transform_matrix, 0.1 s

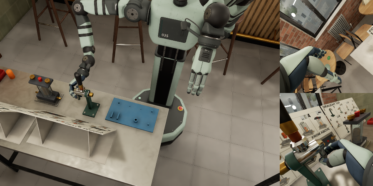R 462 -409 105, 75 51 -42, 53 -84 -6, 13, tips 12 26 104, 19 52 105, 6 52 105, -9 36 46. L 550 111 552, 0 0 -100, -100 0 0, 81, tips 13 10 103, 18 -89 104, 3 -89 105, -11 -90 102. Base. Camera 1042 43 1126, -56 -12 -82, -27 96 4
right matrix: 0.388 0.534 0.751 0.462 0.179 -0.843 0.507 -0.409 0.904 -0.062 -0.423 0.105; gripper: 0.013; thumb: 0.012 0.026 0.104; index: 0.019 0.052 0.105; middle: 0.006 0.052 0.105; ring: -0.009 0.036 0.046
left matrix: 0.000 -1.000 -0.001 0.550 -1.000 0.000 0.003 0.111 -0.003 0.001 -1.000 0.552; gripper: 0.081; thumb: 0.013 0.010 0.103; index: 0.018 -0.089 0.104; middle: 0.003 -0.089 0.105; ring: -0.011 -0.090 0.102
base: 0.000 0.000 0.000

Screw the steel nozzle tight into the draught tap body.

right matrix: 0.299 0.815 0.496 0.463 0.313 -0.575 0.756 -0.409 0.901 -0.070 -0.427 0.105; gripper: 0.000; thumb: 0.014 0.042 0.099; index: 0.018 0.043 0.102; middle: 0.006 0.045 0.103; ring: -0.008 0.036 0.046
left matrix: 0.000 -1.000 -0.003 0.551 -1.000 0.000 0.002 0.112 -0.002 0.003 -1.000 0.552
